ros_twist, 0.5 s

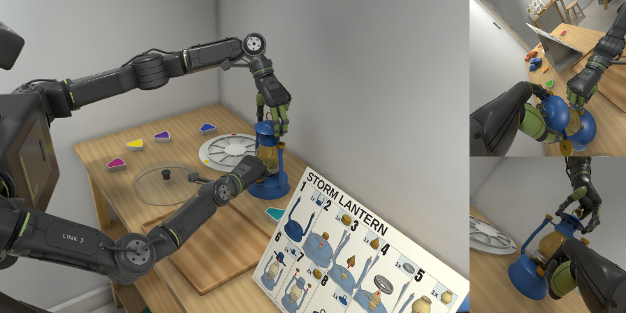R 619 215 68, 46 52 -72, 48 53 70, 0, tips 21 44 81, 17 49 125, 6 44 74, -10 40 66, -22 38 60. L 655 254 208, 0 -1 -100, -44 90 -1, 78, tips 15 0 125, 23 -92 126, 6 -93 125, -10 -43 55, -22 -42 51. Base. Camera 482 -962 870, 5 85 -53, 100 -7 -2

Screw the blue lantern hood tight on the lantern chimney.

right_twist: {linear: {x: 0.000, y: 0.000, z: 0.000}, angular: {x: 0.00, y: 0.00, z: 0.00}}
right_gripper: {position: 0.000}
right_thumb: {thumb_x: 0.000, thumb_y: 0.000, thumb_z: 0.000}
right_index: {index_x: 0.000, index_y: 0.000, index_z: 0.000}
right_middle: {middle_x: 0.000, middle_y: 0.000, middle_z: 0.000}
right_ring: {ring_x: 0.000, ring_y: 0.000, ring_z: 0.000}
right_little: {little_x: 0.000, little_y: 0.000, little_z: 0.000}
left_twist: {linear: {x: 0.000, y: -0.001, z: 0.000}, angular: {x: 0.00, y: 0.00, z: 0.00}}
left_gripper: {position: 0.093}
left_thumb: {thumb_x: 0.001, thumb_y: 0.035, thumb_z: -0.004}
left_index: {index_x: 0.000, index_y: -0.019, index_z: 0.000}
left_middle: {middle_x: -0.001, middle_y: -0.021, middle_z: 0.000}
left_ring: {ring_x: 0.000, ring_y: 0.004, ring_z: 0.008}
left_little: {little_x: 0.000, little_y: 0.002, little_z: 0.005}
cmd_vel: {linear: {x: 0.000, y: 0.000}, angular: {z: 0.000}}
